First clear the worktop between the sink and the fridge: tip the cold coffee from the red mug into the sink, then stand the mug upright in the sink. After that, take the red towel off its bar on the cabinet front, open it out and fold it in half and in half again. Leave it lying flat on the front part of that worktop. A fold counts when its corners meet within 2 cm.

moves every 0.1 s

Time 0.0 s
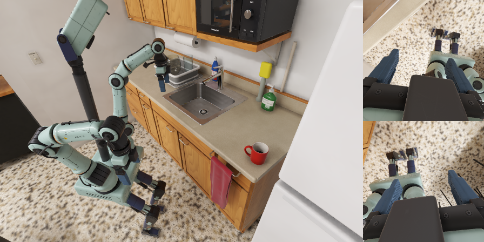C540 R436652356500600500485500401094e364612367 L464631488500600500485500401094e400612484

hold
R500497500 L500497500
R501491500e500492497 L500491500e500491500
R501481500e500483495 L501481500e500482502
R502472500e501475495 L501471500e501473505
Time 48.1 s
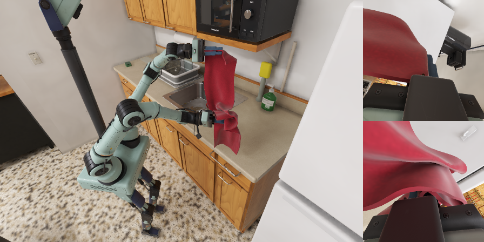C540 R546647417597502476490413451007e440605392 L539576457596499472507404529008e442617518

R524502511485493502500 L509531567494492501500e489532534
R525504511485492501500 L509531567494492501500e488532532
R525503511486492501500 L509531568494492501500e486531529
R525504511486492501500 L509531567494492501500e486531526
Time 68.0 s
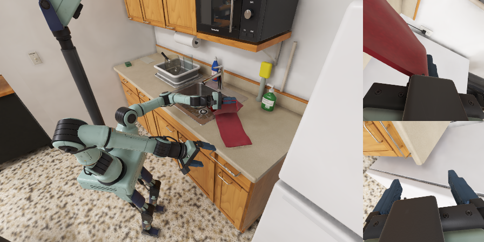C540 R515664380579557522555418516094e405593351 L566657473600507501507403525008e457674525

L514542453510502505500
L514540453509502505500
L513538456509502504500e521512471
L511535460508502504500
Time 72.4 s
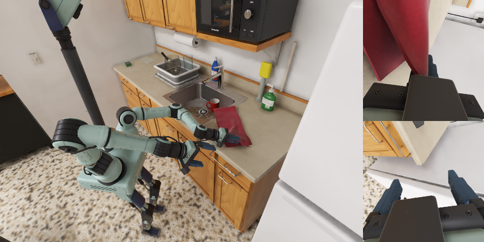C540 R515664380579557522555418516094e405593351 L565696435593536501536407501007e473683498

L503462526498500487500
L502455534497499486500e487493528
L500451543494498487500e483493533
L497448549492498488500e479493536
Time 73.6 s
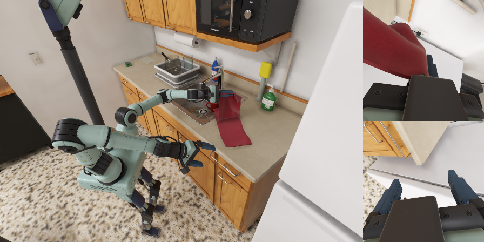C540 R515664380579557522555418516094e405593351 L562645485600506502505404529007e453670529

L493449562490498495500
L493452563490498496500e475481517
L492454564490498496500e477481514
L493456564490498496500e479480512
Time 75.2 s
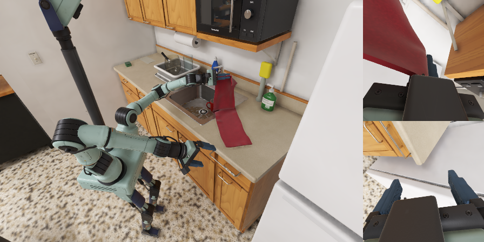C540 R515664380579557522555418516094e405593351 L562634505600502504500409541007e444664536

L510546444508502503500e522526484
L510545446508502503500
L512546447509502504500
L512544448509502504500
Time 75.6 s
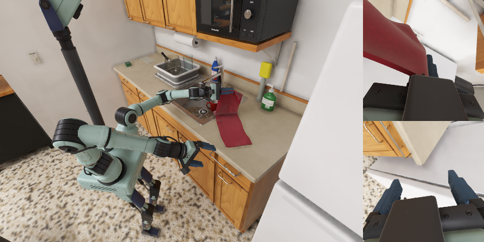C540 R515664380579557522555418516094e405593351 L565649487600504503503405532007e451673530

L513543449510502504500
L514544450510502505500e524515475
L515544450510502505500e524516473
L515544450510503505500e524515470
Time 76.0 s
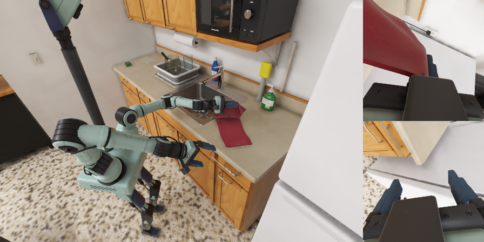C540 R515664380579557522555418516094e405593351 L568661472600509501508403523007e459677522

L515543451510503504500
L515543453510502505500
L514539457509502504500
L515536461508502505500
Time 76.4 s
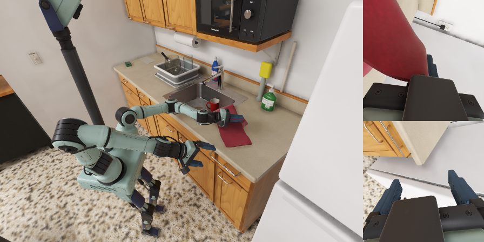C540 R515664380579557522555418516094e405593351 L574677454599514500514401510007e466681511

L516535467507502505500
L516533471506501505500e515508471
L512531474506501505500
L508528476505501506500
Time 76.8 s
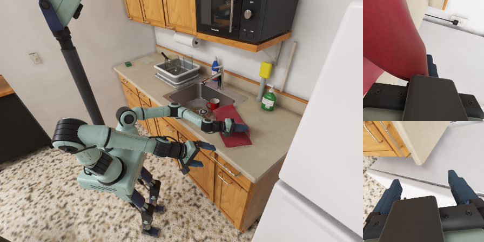C540 R515664380579557522555418516094e405593351 L578688445598519499519402503007e471684502

L501525480504501507500
L495523484502501508500
L487520488501500509500
L483517490500500509500
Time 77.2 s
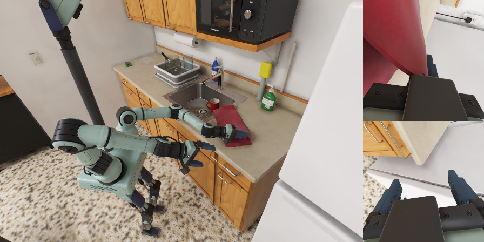C540 R515664380579557522555418516094e405593351 L576695439596527499527404500007e473684498

L480515492500499509500
R500500500 L479514495500499509500
L479512496500499508500e498504503
L481510497500499507500
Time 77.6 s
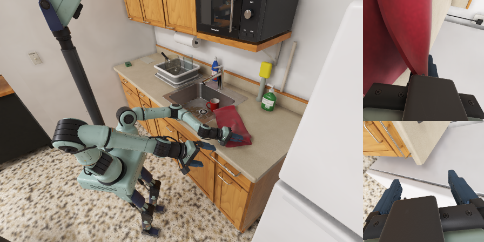C540 R515664380579557522555418516094e405593351 L569700438593536500536407500007e472684499

L485508498500499506500
L490506499
L494504499500500503500
hold
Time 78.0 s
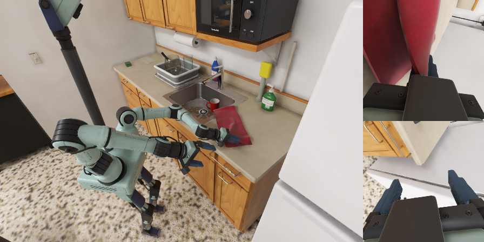C540 R515664380579557522555418516094e405593351 L566702437591540501540409500007e472685499

hold
hold
L501495501500500498500
L503489504500500495500
L506480507500500491500
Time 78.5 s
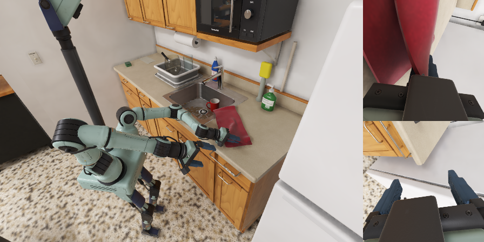C540 R515664380579557522555418516094e405593351 L566700437592539501539408500007e472685500

L509472509500500487500
L515466510500500485500
L519464510500501485500e499497502
L524469509501501487500
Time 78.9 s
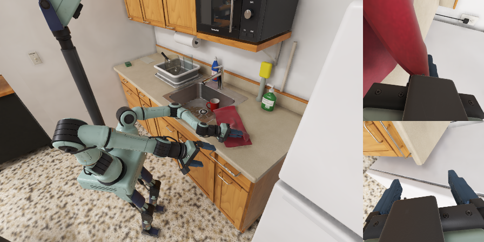C540 R515664380579557522555418516094e405593351 L570690440597525501525403501007e471683502

L526476505501501489500
L526488501501501492500
L525499498
L518511496500500499500
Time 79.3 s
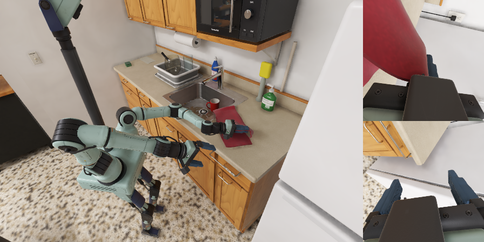C540 R515664380579557522555418516094e405593351 L579685441599515500515401500007e473682498

L508517494500500502500
L496520493500500505500
L487521493500500507500
L481521493500500508500
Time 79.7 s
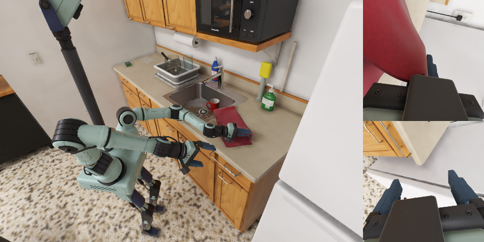C540 R515664380579557522555418516094e405593351 L580691439598519500519402500007e473684496

L479521494499500509500e496507506
L478519494499500509500
L478517495499500510500
L478516496500499511500
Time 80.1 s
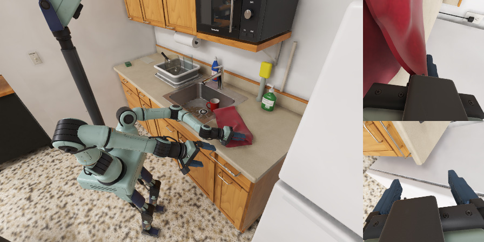C540 R515664380579557522555418516094e405593351 L572697437596529500529404500007e472686498

L479514497500499511500
L483510498500499509500
L488507498500499507500
L494504499
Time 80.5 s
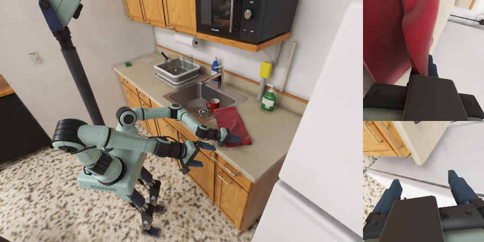C540 R515664380579557522555418516094e405593351 L566701437592539500539408500007e472685499

hold
L499501500
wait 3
L502494503500500498500
L504488507500500495500
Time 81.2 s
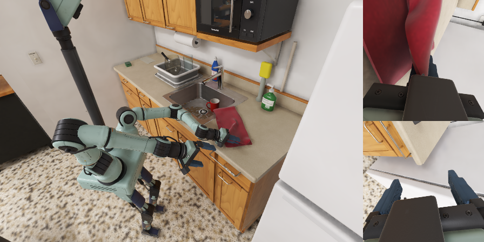C540 R515664380579557522555418516094e405593351 L566701437592540501540408500007e472685499

L510478512500500491500e497500507
L515472516500500487500
L523469517501500486500
L529471517501500486500
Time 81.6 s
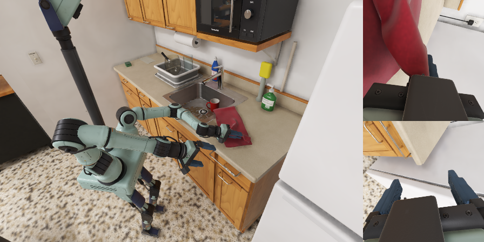C540 R515664380579557522555418516094e405593351 L570693441596529501529404501007e471684502

L535477513501500489500
L537484508500499492500
L538492502500499495500
L537499498
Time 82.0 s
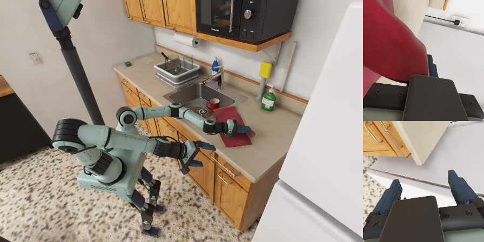C540 R515664380579557522555418516094e405593351 L582687444598519502519402501007e473682498

L530506494500499500500e510501472
L521511492500499502500
L508514491500500503500
L497515491500500503500
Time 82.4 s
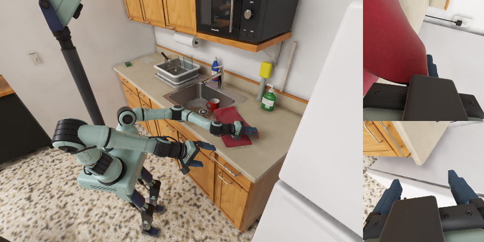C540 R515664380579557522555418516094e405593351 L590689442598520503520402501007e476682489

L487513492500501503500
L479511492500501503500
L475508493500501503500
L473508494500501503500
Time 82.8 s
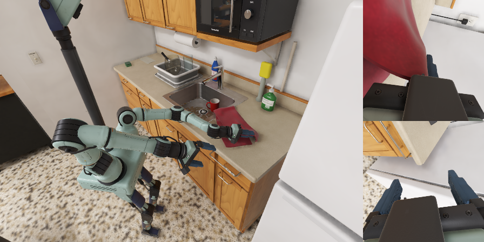C540 R515664380579557522555418516094e405593351 L585693439597523502523403500007e475683492

L474508494500501504500
L475510495500500505500
L476511495499500506500
L476512496499500508500e495505507
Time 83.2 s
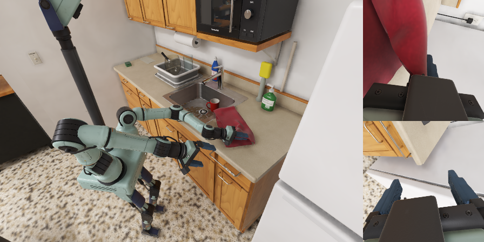C540 R515664380579557522555418516094e405593351 L576696438596528501528404500007e473684496

L477513496499500509500
L478512497500500510500
L482510498500500508500
L487506498500500507500
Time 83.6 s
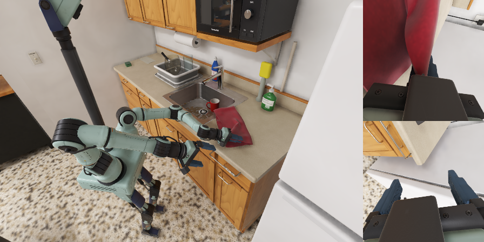C540 R514664380579557522555418516094e405593351 L569700437593537501537407501007e472685498

L493505498
hold
hold
hold
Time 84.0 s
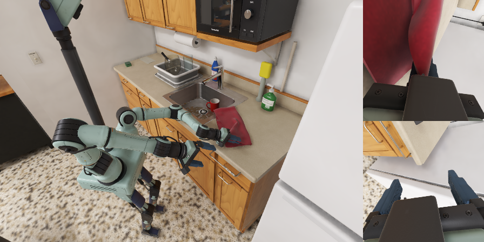C540 R515664380579557522555418516094e405593351 L567702437591541501541409501007e472685498

L500500500
hold
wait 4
L500500500500500500510
L500499500500500500517
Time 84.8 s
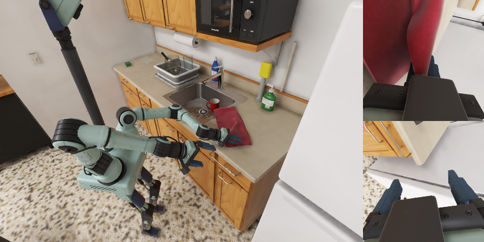C540 R515664380579557522555418516094e405593351 L567701437591541501541409501024e472685498

L500498500
L500497500
L500496497
L501496494
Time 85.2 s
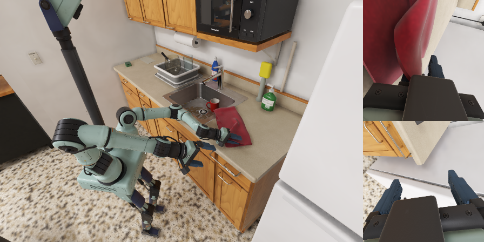C540 R515664380579557522555418516094e405593351 L567701436591541501541409501024e472684498

L501497487
L502499482
L502499477
L502498474
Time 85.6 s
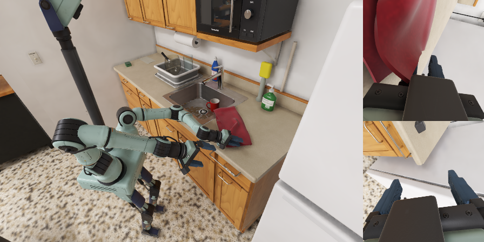C540 R515664380579557522555418516094e405593351 L567700430591541501541409501024e474684494

L501492476500499500500e508498479
L499484480500498500509
L495472488500498500500
L492463498500497500521
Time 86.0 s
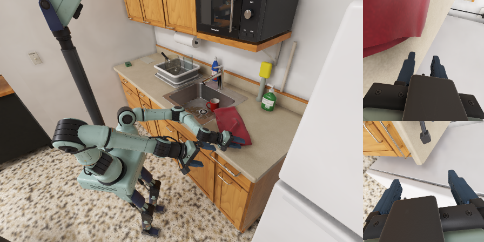C540 R515664380579557522555418516094e405593351 L567694424591541503541409501048e477682488

L488458515500497500500
L485458530500497500521e495482524
L482463550e486486542
L479470565500499500518e478490555
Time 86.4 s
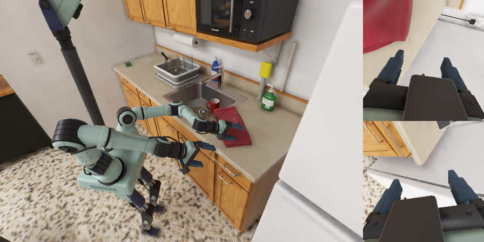C540 R515664380579557522555418516094e405593351 L562681435591541505541409503090e476675494

L478474576500499500500e469491564
L477477581e462492566
L478481583e456494563
L478486584e451497560
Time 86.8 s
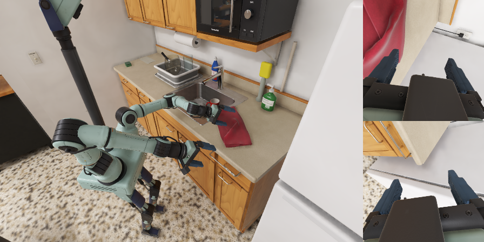C540 R515664380579557522555418516094e405593351 L555673461591541506541409503094e465673516

L479492585500500501500e446500555
L480498586e443503550
L482504587500500502500e441505544
L483507587e442504537
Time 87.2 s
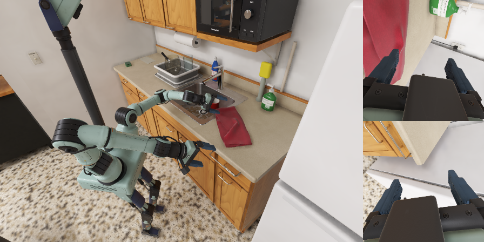C540 R515664380579557522555418516094e405593351 L549673490591542506542409503094e447673534

L483510584500500502500e443505531
L482514580e445506525
L480518572500500502500e450508519
L479523563e455511514
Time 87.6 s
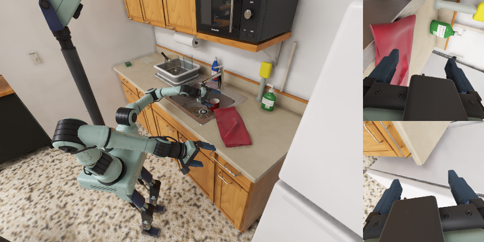C540 R515664380579557522555418516094e405593351 L544678516590544505544410503094e429675543

L480527551e462513509
L482528539500500501500e468514506
L485525527500500501500
L489519518
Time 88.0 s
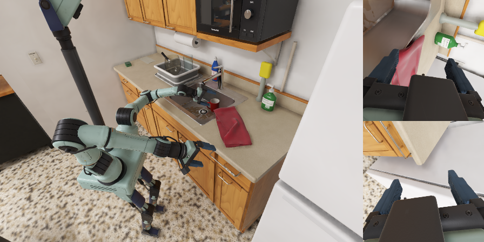C540 R515664380579557522555418516094e405593351 L538686529589545505545411503094e417679546

L494511510
hold
hold
hold
hold
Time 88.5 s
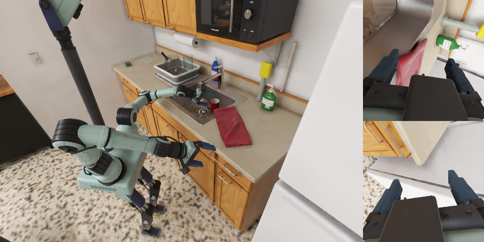C540 R515664380579557522555418516094e405593351 L538688531589545505545411503094e415680547

R503502506500499500488 L504496495500501500500
R508505513500497500474 L510492488500503500500
R516510525500494500500 L520484476500505500500
R523515535500492500482 L528478465500508499500e532487494
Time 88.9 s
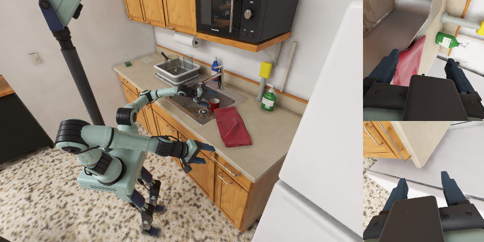C540 R517665383578557524555418517068e409594351 L540686528589545503545411502094e418679546

R529520546500489500500 L533474454500511499500e540485491
R534523554500487500481 L534475448500514499500e541485489
R538526560500486500500 L531480443500517500500e538485488
R540527563500485500482 L526486440500519501500e535487487
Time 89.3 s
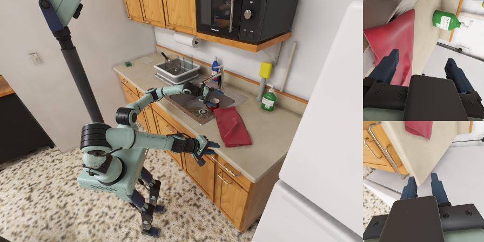C540 R528672400574558535552418525030e425601353 L550678511589544490544410495094e431673543

R542528565500485500500 L521490438500520501500e534492485
R543528566500484500488 L518493437501521501500
R543528566500484499500 L517495437501521501500
R542528563500485499500 L516497438501521501500
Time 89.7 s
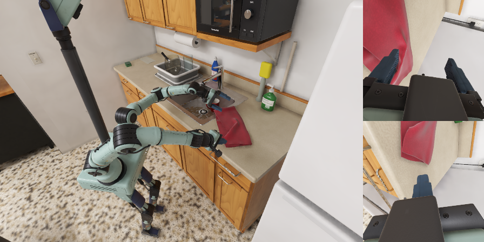C540 R541681418567558546548418532000e444612364 L556675493585546473543411486094e442671537

R538527554500487499500 L515499440500520501500e535500477
R534525544501490500500 L514501442500519502500e534503475
R529523529501494500500 L514505446500517502500e533505474
R524521518501496500500e518531526 L513506449501514502500e530503474
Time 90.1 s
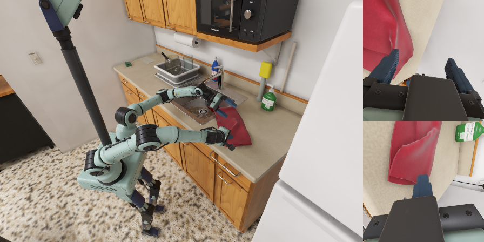C540 R555691437560558556542418539000e457626377 L561675471574547453540412475094e453671529

R520518507e513524521 L512508455501512502500
R516515504e509520516 L510508460501510502500
R512511501 L508507470501508501500
R509508501 L506505478501506500500
